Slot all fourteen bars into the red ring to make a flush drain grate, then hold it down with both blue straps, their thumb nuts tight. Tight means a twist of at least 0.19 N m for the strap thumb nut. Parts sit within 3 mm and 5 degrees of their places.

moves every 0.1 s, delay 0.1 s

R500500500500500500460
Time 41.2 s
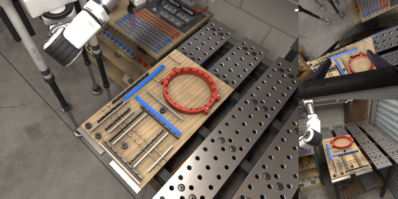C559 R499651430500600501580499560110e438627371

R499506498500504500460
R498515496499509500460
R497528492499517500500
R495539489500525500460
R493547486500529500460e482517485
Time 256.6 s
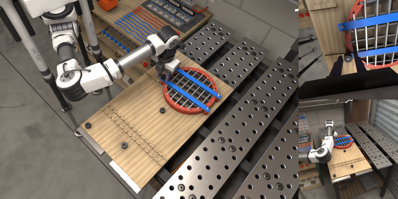C559 R518703401500600500590500457034e439659359

R500499500500440501500
R500500500500440500500
R500501500500440500500e502505500
R500500500500441501500e497493500
R500499500500441501500
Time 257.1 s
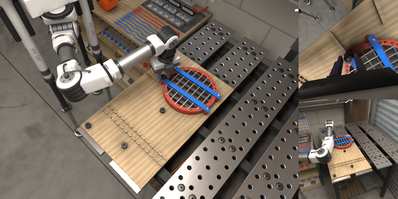C559 R518703401500600500581500559034e438658360

R500500500500441500500
R500501500500440500500
R500500500500440501500
R500500500500444501500
R500500500500465500500
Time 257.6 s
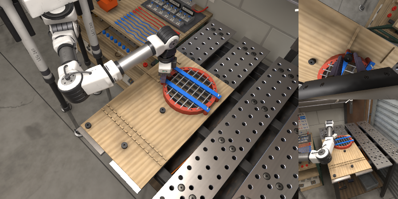C559 R518703401500600500488500599034e439662359

R500500500500486500500
R500500500
hold
R500500500500501500466
R500500500500504500500
R500500500500510500500
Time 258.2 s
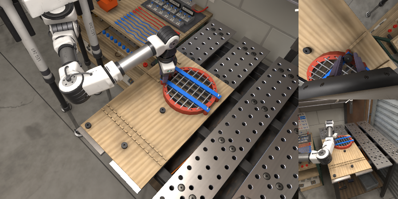C559 R518703401500600500476500597034e440662359

R500500500500529500500
R500500500500548500500e494475502
R500500500500557499500
R500500500500559499500
R500500500500560500500
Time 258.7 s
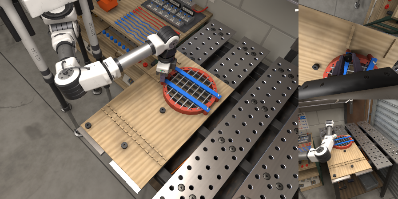C559 R518703401500600500545500589024e437654360

R500500500500560500500e497482504
R500500500500560500500e499489503
R500500500500559500500
R500500500500559500500
R500500500500560500500
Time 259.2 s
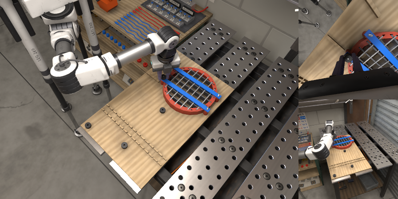C559 R518703401500600500600500502024e436647362

R500500500500560499500
R500500500500560499500e499490503
R501500500499559500500e500500500
R501500500499559500500e500505498
R501500500499560499500
